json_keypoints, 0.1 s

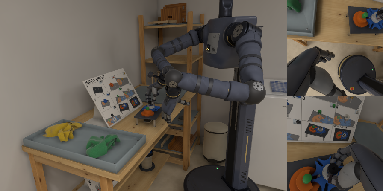R 490 -22 960, 21 7 -97, 31 -95 0, 25, tips 16 26 124, 24 66 125, 6 66 125, -10 43 56, -22 42 50. L 424 265 999, -68 -35 -64, -73 27 63, 96, tips 15 12 123, 21 -106 124, 4 -106 125, -13 -107 122, -28 -104 102. Base. Camera 749 1161 1375, -17 -94 -30, -98 19 -5
{"right": {"points": [463.7, -30.2, 1077.4, 482.6, -0.6, 960.4, 496.4, -43.8, 960.5], "thumb": [15.6, 25.7, 124.3], "index": [24.1, 66.1, 125.2], "middle": [5.8, 66.1, 125.0], "ring": [-10.3, 43.1, 55.9], "little": [-22.0, 41.8, 50.4]}, "left": {"points": [506.4, 306.4, 1076.0, 382.1, 280.6, 1035.3, 466.7, 249.0, 962.5], "thumb": [15.0, 12.0, 123.1], "index": [21.1, -105.7, 124.2], "middle": [4.0, -106.2, 125.3], "ring": [-12.6, -106.9, 121.5], "little": [-28.1, -104.4, 102.2]}, "base": [0.0, 0.0, 0.000]}

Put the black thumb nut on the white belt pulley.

{"right": {"points": [467.6, -37.0, 1077.1, 477.4, -1.1, 960.1, 504.3, -45.3, 960.3], "thumb": [15.7, 22.6, 124.3], "index": [24.1, 70.1, 125.2], "middle": [5.8, 70.1, 124.9], "ring": [-10.7, 42.6, 55.6], "little": [-21.2, 41.0, 51.2]}, "left": {"points": [506.4, 306.0, 1075.9, 382.1, 280.2, 1035.3, 466.7, 248.7, 962.4]}}
